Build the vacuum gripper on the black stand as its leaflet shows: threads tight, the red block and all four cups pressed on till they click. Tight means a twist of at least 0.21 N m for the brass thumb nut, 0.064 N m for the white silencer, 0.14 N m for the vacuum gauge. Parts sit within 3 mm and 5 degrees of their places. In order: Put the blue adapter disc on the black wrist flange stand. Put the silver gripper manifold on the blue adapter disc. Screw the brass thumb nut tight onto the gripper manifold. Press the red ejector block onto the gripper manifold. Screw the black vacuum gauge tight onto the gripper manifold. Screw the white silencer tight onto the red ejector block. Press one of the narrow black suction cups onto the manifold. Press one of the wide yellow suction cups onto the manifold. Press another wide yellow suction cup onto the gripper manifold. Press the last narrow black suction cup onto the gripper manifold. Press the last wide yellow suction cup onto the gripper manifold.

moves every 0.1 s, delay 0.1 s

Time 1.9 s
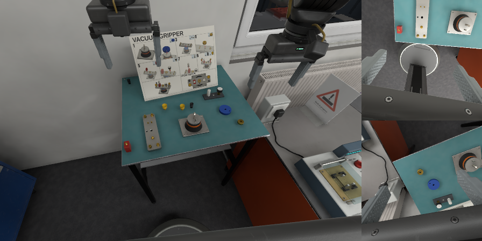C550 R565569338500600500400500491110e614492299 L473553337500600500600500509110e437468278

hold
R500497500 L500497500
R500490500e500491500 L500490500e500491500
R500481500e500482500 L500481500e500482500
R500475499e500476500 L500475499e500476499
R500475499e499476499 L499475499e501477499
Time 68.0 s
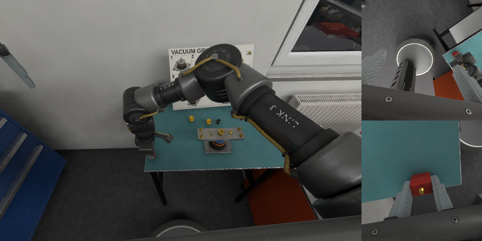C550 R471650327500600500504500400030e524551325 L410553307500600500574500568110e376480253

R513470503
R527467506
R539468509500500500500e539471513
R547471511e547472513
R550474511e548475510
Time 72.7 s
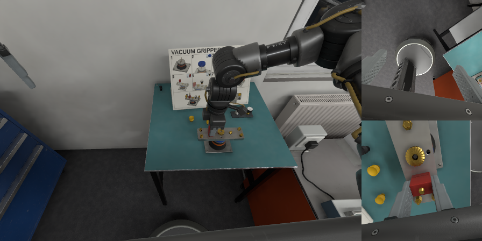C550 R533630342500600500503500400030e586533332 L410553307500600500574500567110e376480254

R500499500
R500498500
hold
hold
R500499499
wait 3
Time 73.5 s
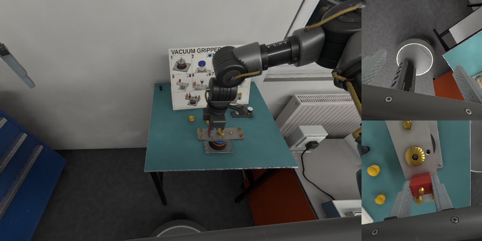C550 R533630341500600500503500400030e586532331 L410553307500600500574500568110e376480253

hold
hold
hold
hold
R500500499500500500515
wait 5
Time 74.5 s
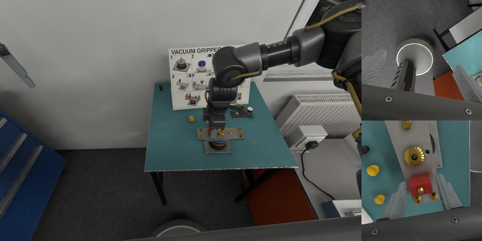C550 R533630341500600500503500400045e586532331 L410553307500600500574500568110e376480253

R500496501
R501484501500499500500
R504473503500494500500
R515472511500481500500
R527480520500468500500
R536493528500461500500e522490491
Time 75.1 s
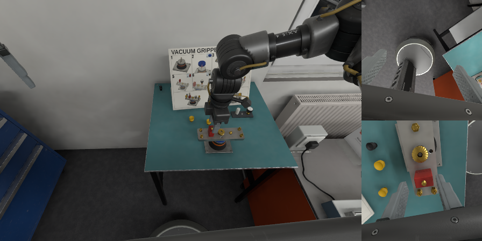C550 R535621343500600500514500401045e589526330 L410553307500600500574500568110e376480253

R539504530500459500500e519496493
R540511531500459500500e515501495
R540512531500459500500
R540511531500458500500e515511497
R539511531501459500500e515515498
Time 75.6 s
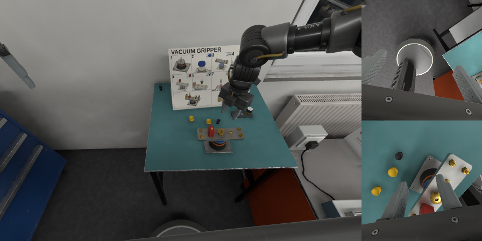C550 R554623358500600500574500433045e598525326 L410553307500600500574500567110e375480253

R540512531501459499500e512517499
R540513531501459499500e507517501
R540513531501458500500e505520502
R539512530500458500500e502521503
R538513529500459500500e496521505
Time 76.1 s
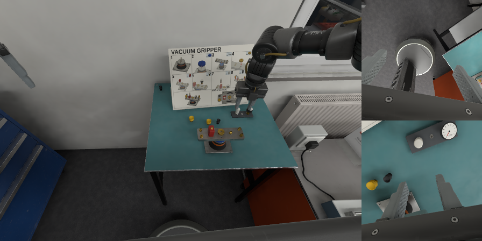C550 R574628373500600500600500498045e603533326 L410552307500600500574500568110e375480253

R535513527501462499500e492520506
R527515521501469499500e491519506
R517515514501477500500e492518504
R506509506500487500500
R502504501
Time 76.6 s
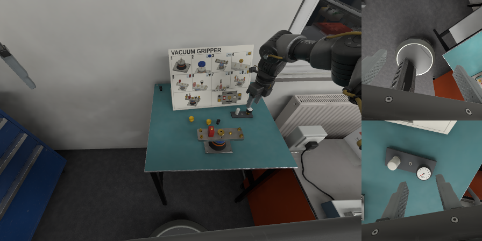C550 R589636385500600500583500556045e600544329 L410553307500600500574500567110e376480253

hold
hold
R500502500
R500512500
R499522499
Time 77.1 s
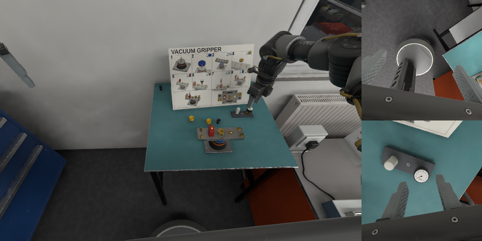C550 R590637386500600500582500557045e599544329 L410552307500600500574500567110e376480253

R499525499
R500521500
R500513500501500500500
hold
hold
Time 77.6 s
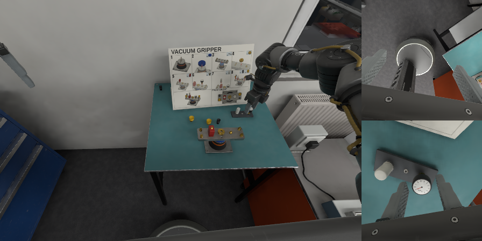C550 R589646385500600500582500557045e598550329 L410552307500600500574500568110e376480253

hold
R500500500500500500460
R500500500500500500460
R500500500500500500460
R500500500500500500470
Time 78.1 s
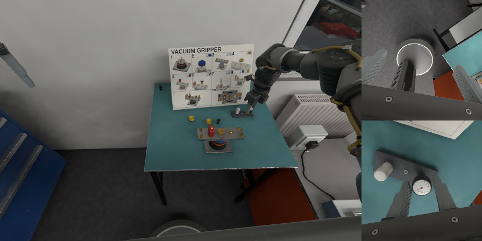C550 R590646385500600500582500557029e598550329 L410552307500600500574500568110e376480253

hold
hold
R499493499500499500500
R498481497500498500500
R492470490500490500500
R485467480500475500500
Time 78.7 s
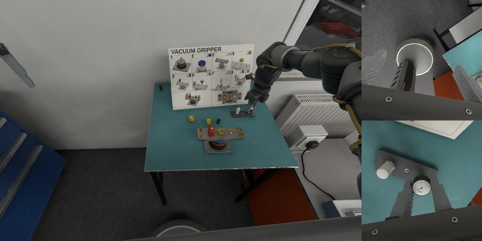C551 R589643385500600501581500558028e599548329 L410552307500600500574500568110e376480253

R478470472500463500500
R474474468499459500500
R472478467499459500500e513481491
R472479467499459500500
R473480466499459500500
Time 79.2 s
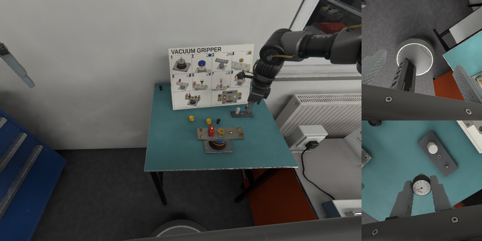C550 R577628370500600501530499595028e609532323 L410552307500600500574500568110e376480253

R472480466499459500500
R471482465499458500500
R470484465499458500500
R470489464499459500500
R470495464499459500500
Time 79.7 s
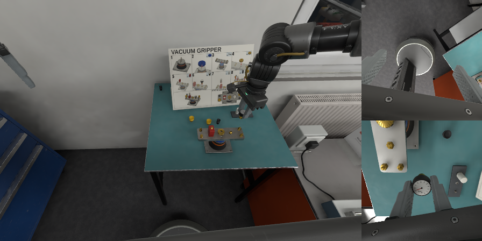C550 R563619353500600501460499591028e608523321 L410552307500600500574500568110e376480253

R475502469499464500500
R483509480499472500500
R491512489499481500500
R496509496500490500500
R499504499500496500500
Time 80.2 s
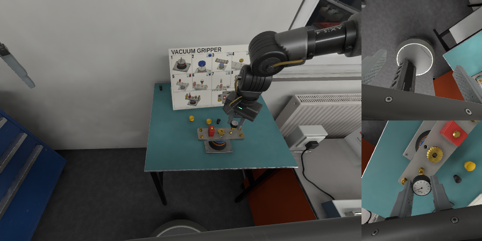C550 R554622342500600500420500561028e604524323 L410552307500600500574500568110e376480253

hold
hold
hold
hold
hold
R500502500
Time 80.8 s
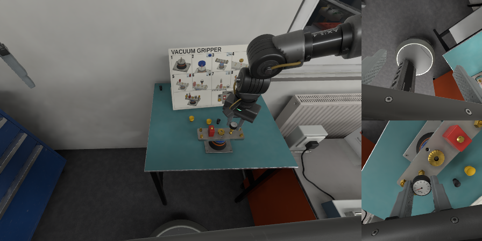C550 R554623342500600500419500559028e604524323 L410552307500600500574500568110e376480253

R500505500e499500501
R500506500
R500506500
R500506500
R500506500
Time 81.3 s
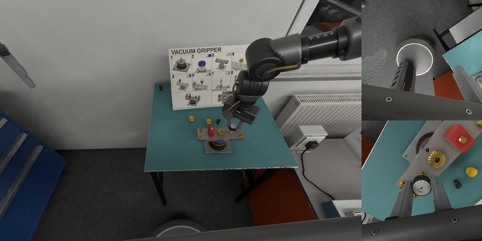C550 R554625342500600500419500559028e603525324 L410553307500600500574500568110e376480253

R501504500
R500500500
hold
hold
hold
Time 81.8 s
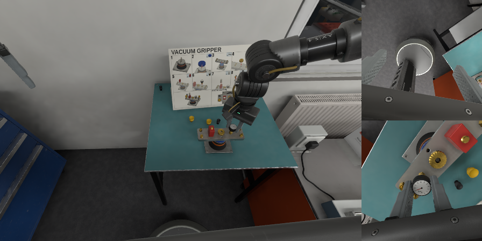C550 R554626342500600500419500559028e603526324 L410553307500600500574500568110e376480253

hold
hold
R500500500500521500500
R500500500501543500500
R500500500501555500500
R500500500500556500500
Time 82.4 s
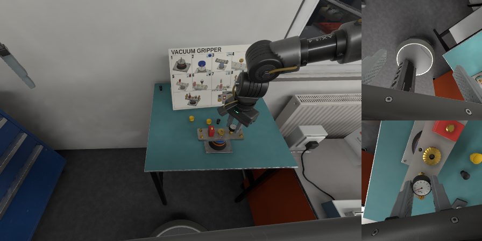C550 R554626342500600500446500584028e604527324 L410553307500600500574500568110e376480253

R500500500500557500500e502504500
R500500500501556500500
R500500500501555500500
R500500500501556500500
R500500500501556500500e502503500
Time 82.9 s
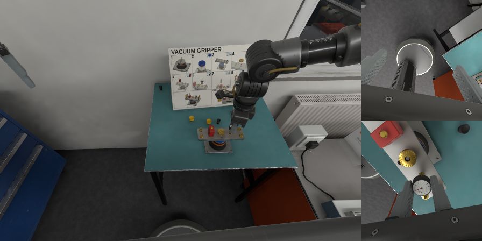C550 R554626342500600500540500592028e605530324 L410552307500600500574500567110e376480253

R500500500501556500500
R500500500501556500500
R500500500501556500500
R500500500501556500500
R500500500501556500500e501502500
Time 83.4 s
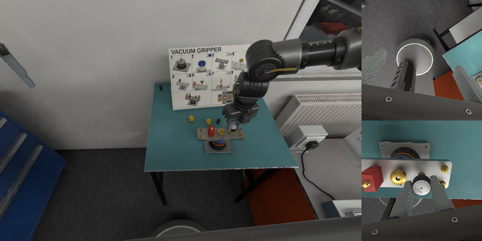C550 R554626342500600500600500509028e607534324 L410552307500600500574500568110e376480253

R500500500501556500500e498493500
R500500500501557500500
R500500500501556500500e500498500
R500500500501556500500
R500500500501556500500
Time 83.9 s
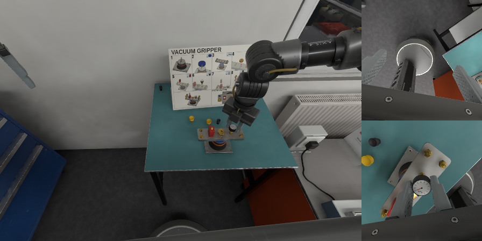C550 R554626342500600500563500422028e606533324 L410553307500600500574500568110e376480253

R500500500501556500500e501502500
R500500500501556500500e498494500
R500500500501556500500
R500500500501556500500e501500500
R500500500501556500500
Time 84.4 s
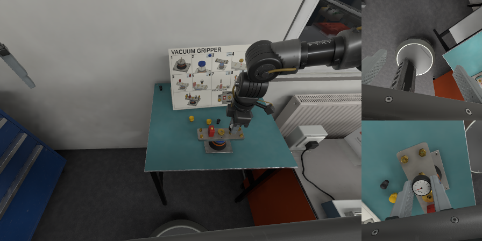C550 R554626342500600500480500402028e606533324 L410553307500600500574500568110e376480253

R500500500501556500500
R500500500501557500500e499498500
R500500500501557500500e497493500
R500500500501553500500
R500500500501534500500
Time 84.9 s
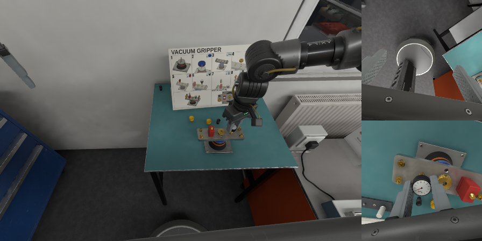C550 R554626342500600500405500470028e606533324 L410553307500600500574500568110e376480253

hold
hold
R500500500501500500500
hold
R500500500500500500510
hold
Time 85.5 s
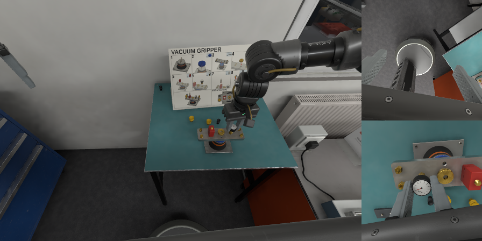C550 R554626342500600500402500481028e607533324 L410553307500600500574500568110e376480253

hold
hold
R500500500500489500500e498495500
R500500500500469500500
R499499500500452500500
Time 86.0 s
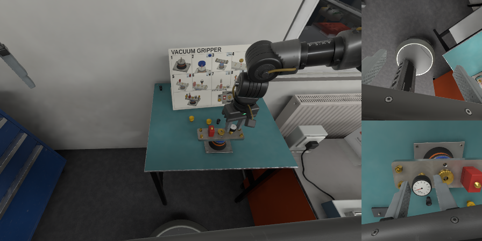C550 R554627342500600500404500472038e606533324 L410553307500600500574500568110e376480253

R500499500500445500500
R500499500500445500500e497494500
R500500500500445500500
R500500500500445500500
R501500500500445500500e499493499
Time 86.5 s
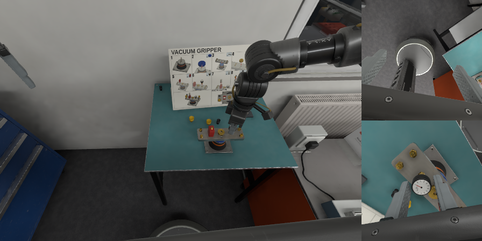C550 R554627342500600500476500403038e605530325 L410553307500600500574500568110e376480253

R500499500500445500500
R500500500500445500500
R500500500500445500500e497494500
R500500500500445500500
R500499500500445500500
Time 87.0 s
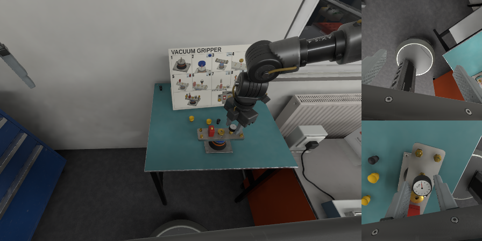C550 R554626342500600500565500424038e604527324 L410553307500600500574500568110e375480253

R500500499500445500500e498492499
R500500500500445500500
R500500500500445500500
R500500500500445500500
R500500500500445500500e503503500
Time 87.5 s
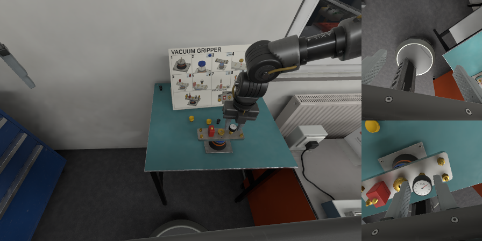C550 R554626342500600500600500500038e602524324 L410553307500600500574500568110e376480253

R500500500500445500500
R501500500500445500500
R500500500500445500500
R500500500500445500500e501501500
R500500499500445500500
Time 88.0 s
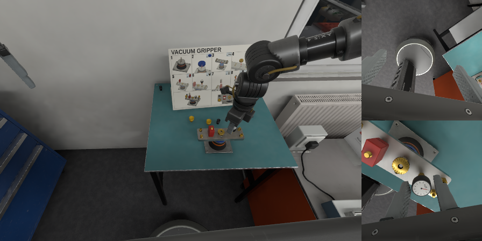C550 R554627342500600500557500582038e602524324 L410553307500600500574500568110e375480253

R500500500500445500500
R500499500500456500500
R500499500500477500500
R500500499500493500500
hold
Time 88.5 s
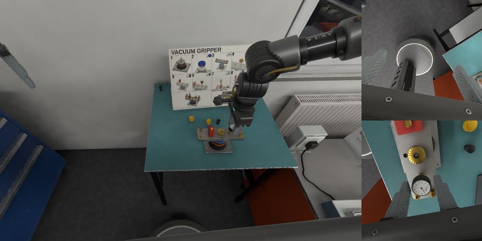C550 R554626342500600500492500600038e602524324 L410553307500600500574500568110e375480253

hold
R500500500500500500462
hold
hold
hold
hold
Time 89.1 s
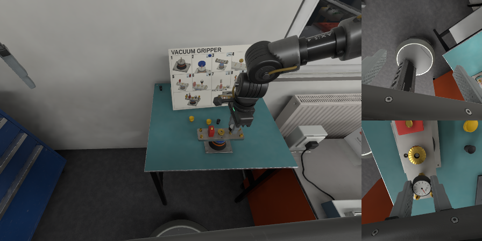C550 R554627342500600500492500600028e602524324 L410553307500600500574500568110e375480253

hold
R500500500500512500500
R500500500500532500500
R500500500500548500500
R500500500500554500500
R500500500500555501500
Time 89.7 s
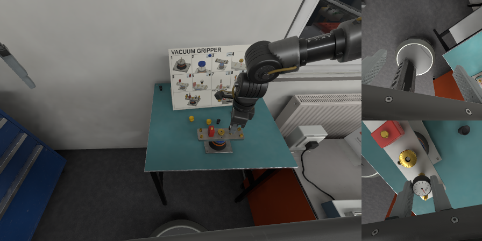C550 R554627342500600500538500593028e603526324 L410553307500600500574500568110e375480253

R500500500500555501500e502506500
R500500500500555500500
R500500500500555500500
R500500500500556501500
R500500500501555501500e503504499
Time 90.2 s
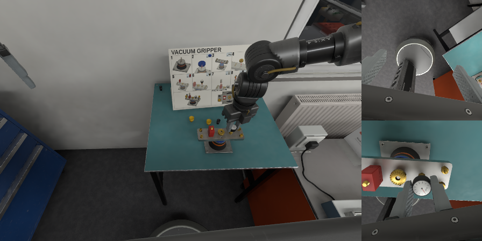C550 R554627342500600500599500513028e605530324 L410553307500600500574500568110e375480253

R500500500501555500500
R500500500500554500500
R500500500501555501500
R499500500501555500500e503504500
R499500500500555500500
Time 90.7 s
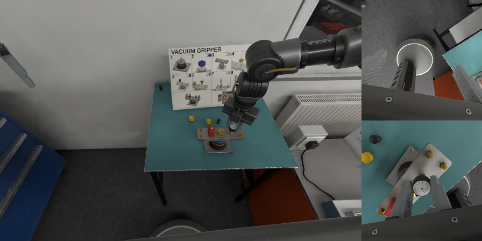C550 R554626342500600500574500433028e606532324 L410552307500600500574500567110e376480253

R499500500501555500500
R499500500501555500500
R499500500501555500500e501499500
R499500500501555500500e498492500
R499500500501556500500
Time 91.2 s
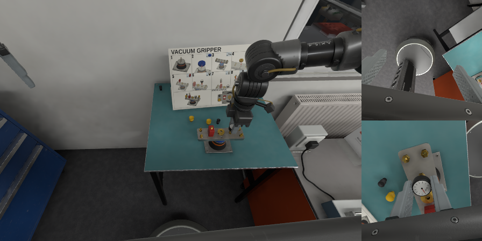C550 R554627342500600500479500402028e606533325 L410553307500600500574500568110e375480253

R499500500501556500500e501501500
R499500500501555500500
R499500501501555500500
R499500501501555500500e502504500
R499500501501543500500
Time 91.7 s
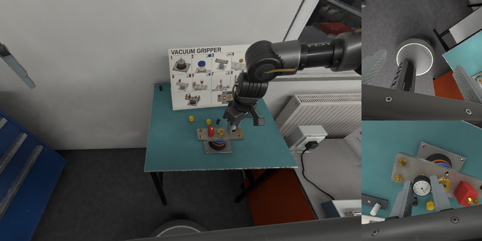C550 R554627342500600500408500461028e607535325 L410553307500600500574500568110e375480253

R500500501501524500500
hold
hold
hold
R500500501501499500510
hold
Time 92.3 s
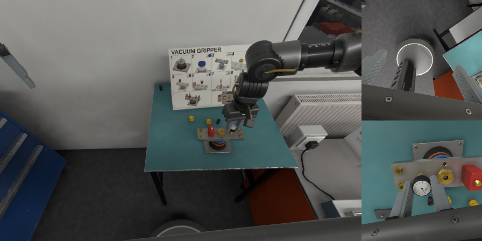C550 R554627342500600500402500482028e607535325 L410553307500600500574500568110e375480253

hold
R500500500500500500500
R500500500500489500500
R500500499500468500500
R500500499500452500500e498494500
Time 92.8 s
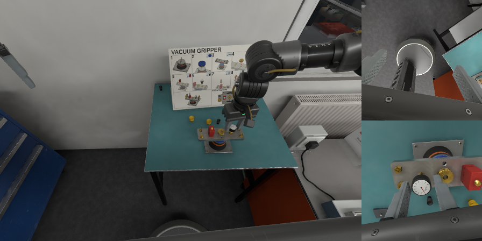C550 R554627342500600500404500471038e607535324 L410553307500600500574500568110e376480253

R500500500500445499500
R500499500500445499500
R500500500500444500500
R500500500500445500500e500492499
R501500500500445500500
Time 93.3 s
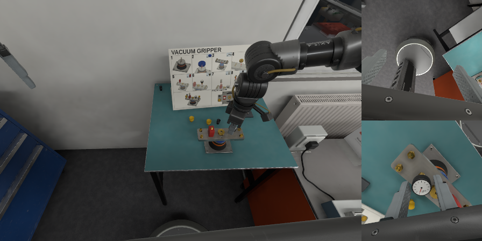C550 R554627342500600500467500406038e606532324 L410553307500600500574500568110e376480253

R500499499500445500500
R500500499500445500500
R500500500500445500500e497494500
R501500500500444500500
R500499500500444500500
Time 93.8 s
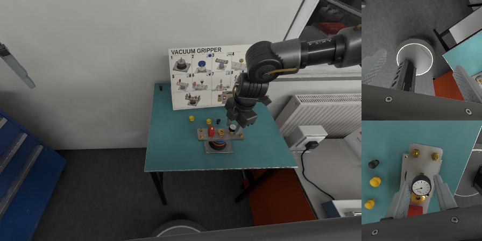C550 R554627342500600500550500413038e605530324 L410553307500600500574500568110e376480253

R500500500500445500500e497494500
R500500500500445500500
R500500500500445500500
R500500500501445500500e498493499
R500500500501445500500
